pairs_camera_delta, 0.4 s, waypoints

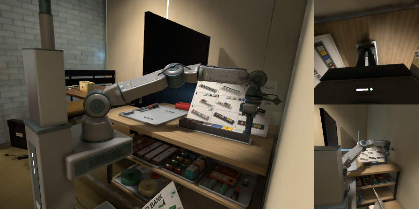R 402 111 794, -5 97 22, -63 14 -77, 8. Base. Camera 323, 5 -97 -22

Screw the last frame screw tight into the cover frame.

position x=-1 y=-1 z=+0 rotation rx=-1.6 ry=+31.5 rz=+7.2 grip=-8 | base forward=+0 left=+0 turn_left=+0.0
